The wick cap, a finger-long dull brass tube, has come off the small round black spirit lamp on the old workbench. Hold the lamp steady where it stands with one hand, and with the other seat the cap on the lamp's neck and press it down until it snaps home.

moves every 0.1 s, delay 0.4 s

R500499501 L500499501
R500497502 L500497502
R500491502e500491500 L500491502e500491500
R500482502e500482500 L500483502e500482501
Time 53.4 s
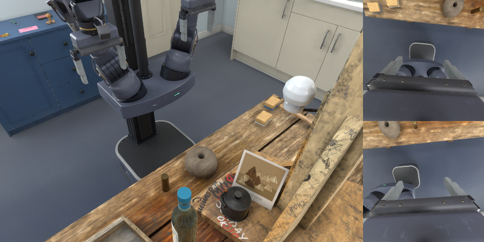C543 R444596404500600500422500437110e403558467 L513592459500600500423500437110e517557534

R500476501e500478499 L500476501e500478500
R500472501e501478498 L500472501e499479498
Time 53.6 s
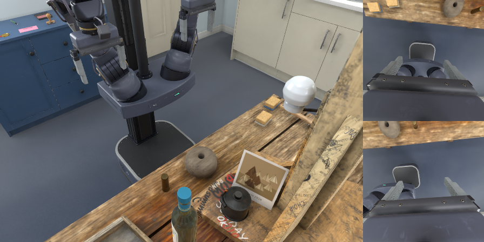C543 R444596404500600500422500437110e403558467 L513592459500600500423500437110e517557534

R500474501e501479499 L500474501e500479498
R500476502e501479500 L500477501e500479499
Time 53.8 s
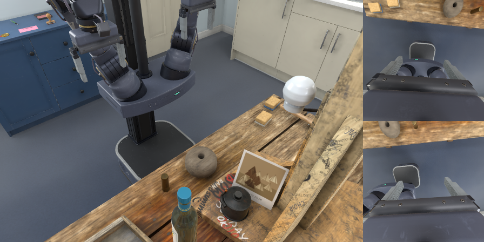C543 R444593404500600500422500437110e403557467 L513589459500600500423500437110e517556534

R500479502e500479500 L500480502e500479500
R500479501e500479500 L500479502e500479501
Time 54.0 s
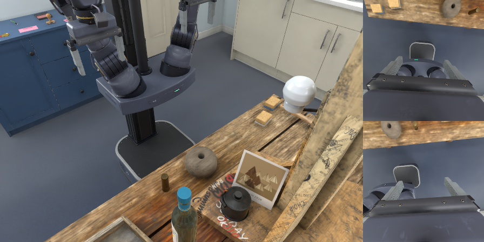C543 R444588404500600500422500437110e403553467 L513583459500600500423500437110e517551534

R500481501e500479500 L500480502e501479501
R501486502e499480501 L500486501e501480502
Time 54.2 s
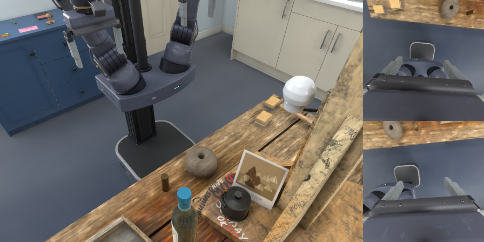C543 R444583404500600500422500437110e403548467 L513578459500600500423500437110e517546533

hold
hold
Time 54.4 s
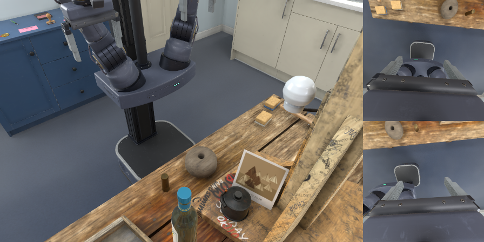C543 R444578404500600500422500437110e403543467 L513574459500600500423500437110e517542533

hold
hold
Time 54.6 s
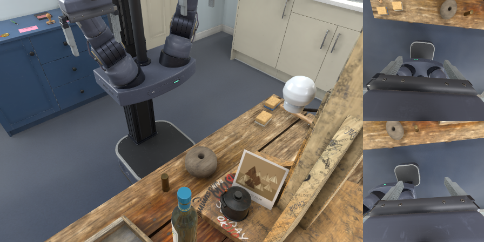C543 R444574404500600500423500437110e403539467 L513570459500600500423500437110e517537533

hold
hold
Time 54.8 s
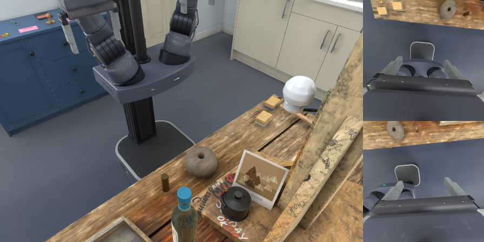C543 R444574404500600500423500437110e403536467 L513569459500600500423500437110e517534534

Le495499501
Le491498501
Le489498501
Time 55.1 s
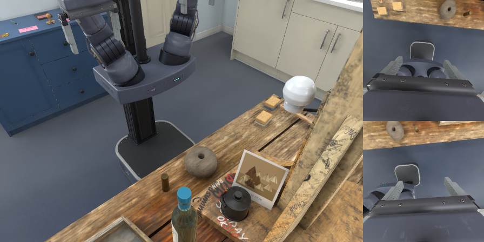C543 R444574404500600500422500437110e403536467 L513569459500600500423500437110e517534534

Le489498501
R500499501500500500482 L500500501500500500460e489498501
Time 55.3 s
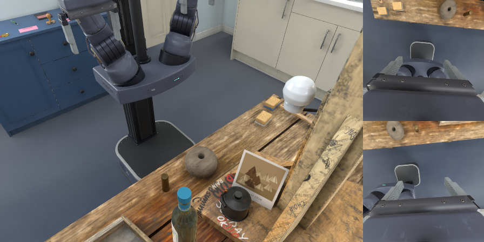C543 R444574404500600500422500437110e403536467 L513569459500600500423500437110e517534534

R501503499499500499500 L499503498498501499460e492499501
R502508495497500498500 L497508494496502499460
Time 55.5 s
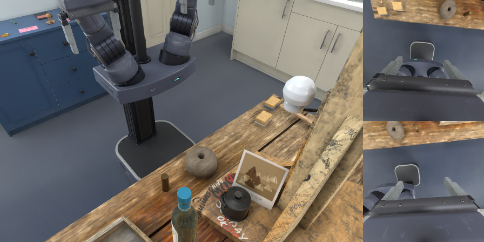C543 R444574404500600500422500437110e403536467 L513569459500600500423500437110e515534534

R505516489494501496500 L494517488494503498500
R508523482492502494500 L492525481491504497461
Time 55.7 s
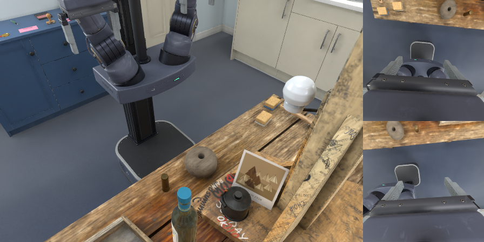C543 R444574404500600500422500437110e403536467 L513569459500600500423500437110e513533534

R510531476490502493500 L489533473488506495500
R511535473488501492500 L488537469486507495500
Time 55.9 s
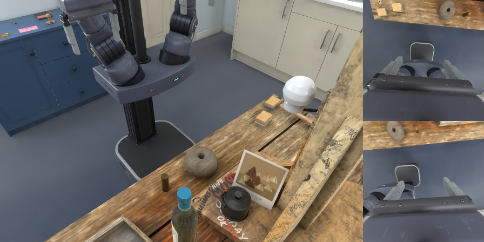C543 R444574403501600500422500437103e403536467 L513570459500600499422500437110e511533534

R512537471486501490500 L487540467485508495500
R513537470486502490500 L486540467484508495500
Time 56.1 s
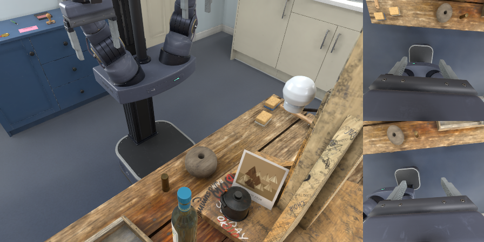C543 R446579400504600495422500438092e403536468 L512575455502600494420498440078e511533535

R513538470486502490500 L485541467484508494500
R513538470487502490500 L486540467484508494500
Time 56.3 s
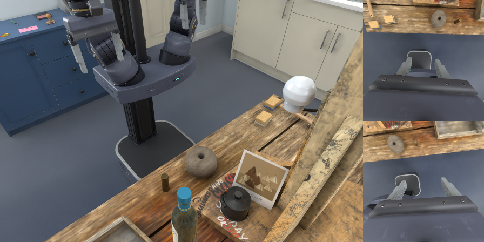C543 R448586394509599487421499439092e402536468 L509582448506599485417496444060e510533535

R512536471487502490500 L486539467484508494500
R512537471486502490500 L485540467484508495500
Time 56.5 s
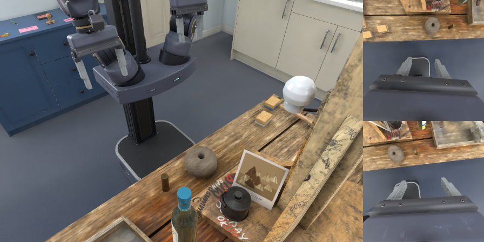C543 R451594388516596478421499439092e402536469 L507591441508596474414493449060e510533535

R510533474487502491500 L485539467484508495500
R509529477489502493500 L485539467484508495500
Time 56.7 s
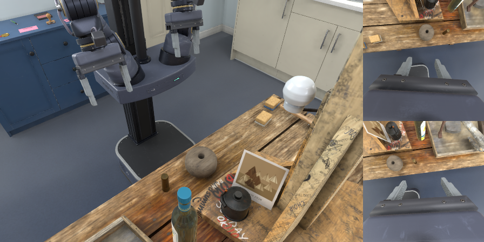C543 R453603381522592469420499441092e402536467 L504600434511592463411492455060e508533533

R507520483492501495500 L485539468484508495500
R505513490495501496500 L486539468484508494500
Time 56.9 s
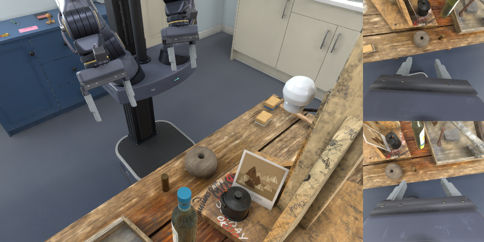C543 R456611374528587460419500442092e404537465 L501609426512587452408491461060e506534529

R503506495497501498500 L485539468484508494500
R501501499498500499500 L484538468484508495500
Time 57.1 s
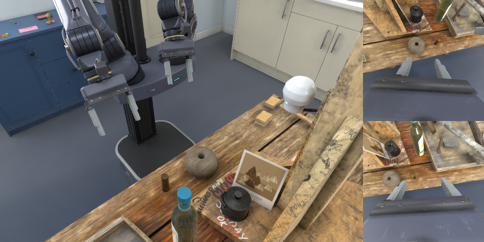C543 R458618369533582452418500443092e405537461 L497617419512580442406491468060e502535524

L485537468484508495500
R500499502 L485536468484508494500
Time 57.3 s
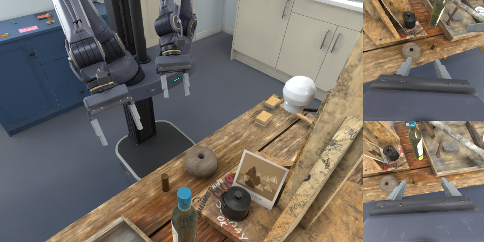C543 R460622365535578448417500444092e407539457 L494626411511573433404491474060e495538518

L486537469486507494500
L488537470488506495500e465569474
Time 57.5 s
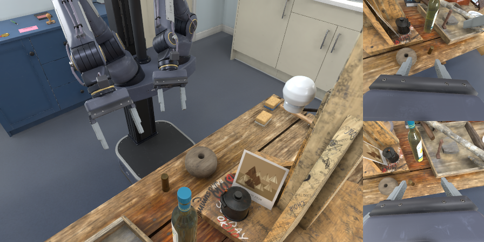C543 R460623364536577447417500444092e407539456 L491635404510565424402493481060e482544511

L492534474490504497500e482558477
L496529479493503498500e492547482
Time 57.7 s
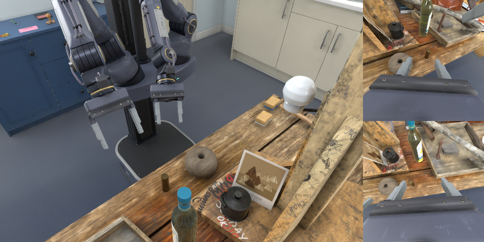C543 R460623364536576447417500444092e407539456 L488643397508556417401495487060e466555504

L498522485e496534488
L500514491
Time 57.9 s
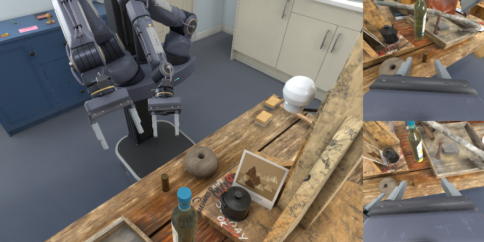C543 R460624364536576447417500444092e407539456 L486649392507550413400497491060e454571498

L500506497
L500503500
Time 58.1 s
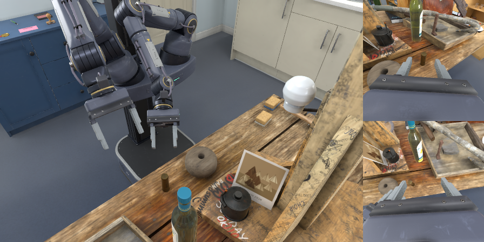C543 R460624364536576447417500444092e407539456 L484658385504542409400500495060e450583493

hold
hold
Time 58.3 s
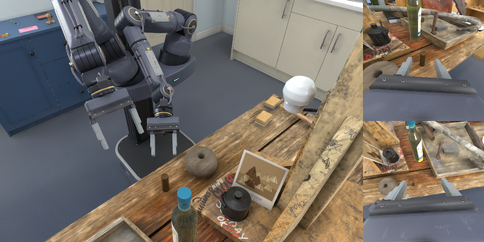C543 R460624364536576447417500444092e407539456 L483662382504541409400500496060e450590490

hold
hold
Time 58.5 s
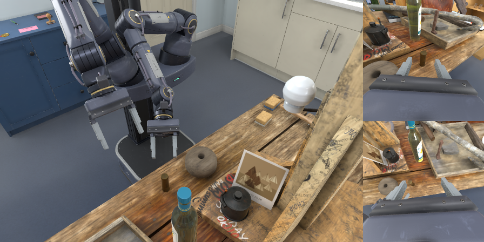C543 R460623364536576446417500444092e407539456 L483663381504541409400500496060e450593489

R501498502 L501498502
R501497503
L500498502
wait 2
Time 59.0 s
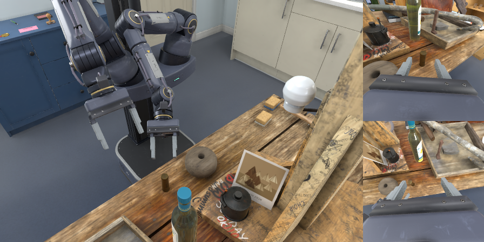C543 R460624364536576447417500444092e407539456 L483664381504541409400500496060e450593489

hold
L501502496
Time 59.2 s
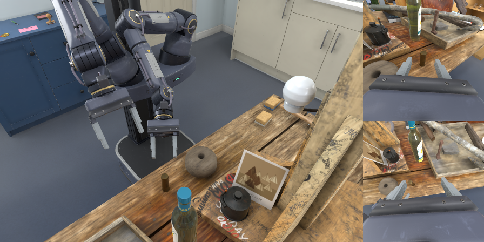C543 R460623364536576447417500444092e407539456 L484663381504541409400500496060e450592489

L501506489
L501510479
R500499501 L501513472
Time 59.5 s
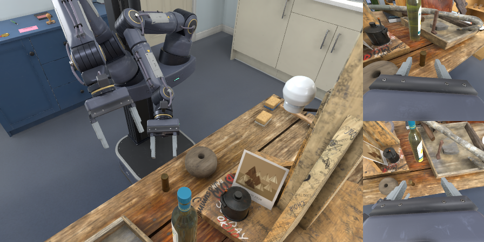C543 R460623365536576447417500444092e407539456 L483663381504541409400500496060e450592489

L502513472
L502511476
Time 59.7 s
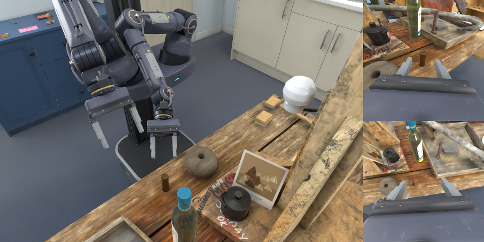C543 R460623365536576447417500444092e407539456 L483663381504541409400500496060e450593489

L501507484
L500504490
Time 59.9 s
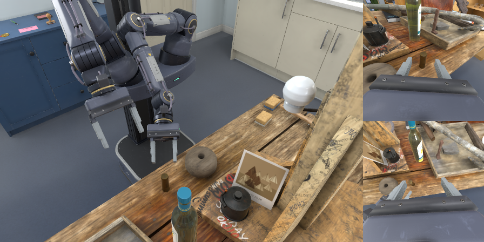C543 R460623365536576447417500444092e407539456 L484665378504541409400500496060e452596486

hold
L500499500
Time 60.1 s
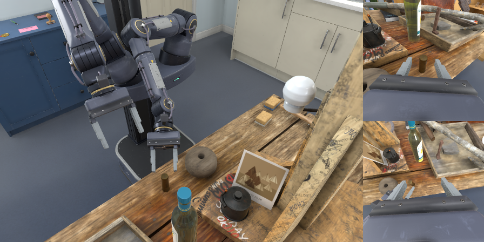C543 R460623364536576447417500444092e407539456 L484669369504541409400500496060e456600482

hold
hold
